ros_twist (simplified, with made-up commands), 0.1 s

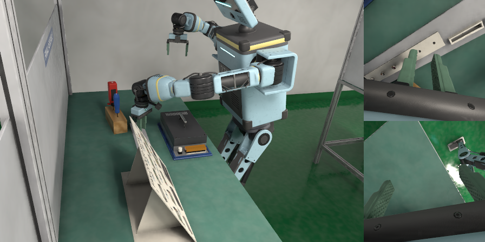R 238 -460 281, 0 0 -100, -94 34 0, 103. L 558 61 65, 1 0 -100, 72 70 0, 24. Base. Camera 794 1372 806, -28 -84 -46, -96 29 6

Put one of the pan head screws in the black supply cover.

right_twist: {linear: {x: 0.000, y: 0.000, z: 0.000}, angular: {x: 0.00, y: 0.00, z: 0.00}}
right_gripper: {position: 0.103}
left_twist: {linear: {x: 0.006, y: 0.002, z: 0.003}, angular: {x: 0.00, y: 0.00, z: 0.00}}
left_gripper: {position: 0.024}
cmd_vel: {linear: {x: -0.003, y: -0.103}, angular: {z: -0.01}}
